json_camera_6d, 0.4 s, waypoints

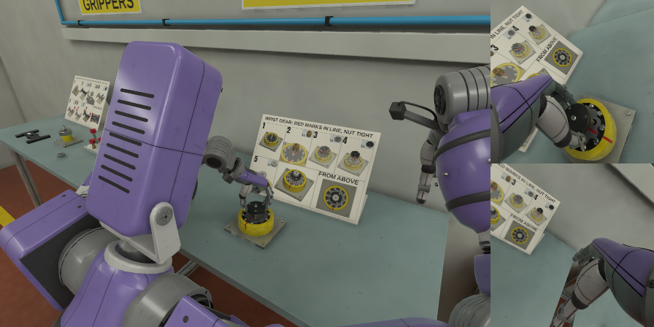R 350 37 541, 2 88 47, 59 -39 71, 96, tips 15 -12 123, 21 106 124, 4 106 125, -13 107 122. L 33 130 862, 2 88 47, -94 18 -30, 49, tips 15 -14 124, 24 -79 125, 6 -78 125, -10 -42 56. Base. Camera 1463, -2 -88 -47
{"right": {"position": [0.350, 0.037, 0.541], "rotation": [-0.806, -0.264, 0.529, 0.591, -0.388, 0.707], "gripper": 0.096, "thumb": [0.015, -0.012, 0.123], "index": [0.021, 0.106, 0.124], "middle": [0.004, 0.106, 0.125], "ring": [-0.013, 0.107, 0.122]}, "left": {"position": [0.033, 0.130, 0.862], "rotation": [0.345, 0.437, -0.831, -0.939, 0.176, -0.297], "gripper": 0.049, "thumb": [0.015, -0.014, 0.124], "index": [0.024, -0.079, 0.125], "middle": [0.006, -0.078, 0.125], "ring": [-0.010, -0.042, 0.056]}, "base": [0.000, 0.000, 0.000]}

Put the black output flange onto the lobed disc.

{"right": {"position": [0.350, 0.037, 0.541], "rotation": [-0.806, -0.263, 0.529, 0.591, -0.387, 0.708], "gripper": 0.096, "thumb": [0.015, -0.012, 0.123], "index": [0.021, 0.106, 0.124], "middle": [0.004, 0.106, 0.125], "ring": [-0.013, 0.107, 0.122]}, "left": {"position": [0.033, 0.138, 0.866], "rotation": [0.345, 0.437, -0.831, -0.939, 0.176, -0.297], "gripper": 0.035, "thumb": [0.016, -0.035, 0.121], "index": [0.023, -0.067, 0.123], "middle": [0.006, -0.067, 0.122], "ring": [-0.010, -0.042, 0.057]}, "base": [0.000, 0.000, 0.000]}
